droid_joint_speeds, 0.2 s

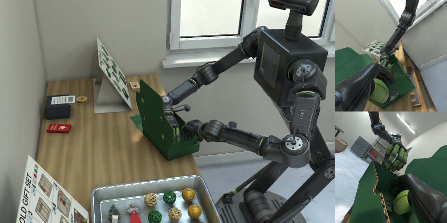R joints 45 20 -60 61 125 -53 -91, 500 37 826, 2 58 -81, 2 81 58, 38, tips 16 30 123, 20 94 125, 4 71 126, -12 72 121, -28 73 109. L joints 48 53 -68 106 101 -36 -46, 433 91 889, 10 -34 -94, -26 90 -35, 25, tips 15 -27 124, 21 -67 126, 4 -67 125, -12 -67 121, -27 -69 109. Torso joints 443. Base. Camera 806 1357 1791, -17 -85 -51, -98 19 2

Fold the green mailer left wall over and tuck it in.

[0.00, 0.00, 0.00, -0.01, 0.00, 0.00, 0.00, 0.32, 0.000, 0.000, 0.000, 0.000, 0.000, 0.000, 0.000, 0.000, 0.000, 0.000, 0.000, 0.000, 0.000, 0.000, 0.000, -0.03, 0.00, 0.00, -0.01, 0.02, 0.01, -0.04, 0.74, 0.000, 0.000, 0.000, 0.000, 0.000, 0.000, 0.000, 0.000, 0.000, 0.000, 0.000, 0.000, 0.000, 0.000, 0.000, 0.000, 0.000, 0.000, 0.00]
